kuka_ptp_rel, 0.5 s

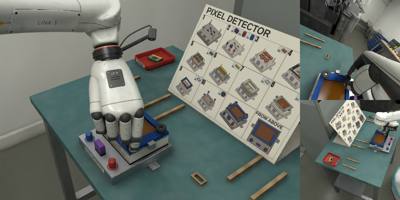R joints 0 2 106 -68 116 90, 455 -124 95, 0 -1 -100, -57 -82 0, 10, tips 21 44 176, 23 88 178, 9 63 92, -14 60 82, -31 58 75. Torso joints 355. Base. Camera 68 -517 611, 61 52 -59, 64 -77 -2

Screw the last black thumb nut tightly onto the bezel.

GRIP(17.6)
SET_thumb({thumb_x -2.3, thumb_y -10.0, thumb_z 1.2})
SET_index({index_x -1.0, index_y 9.9, index_z 1.3})
SET_middle({middle_x 0.2, middle_y -0.3, middle_z 0.3})
SET_ring({ring_x 0.2, ring_y -0.8, ring_z 1.1})
SET_little({little_x -0.7, little_y -0.2, little_z 0.1})
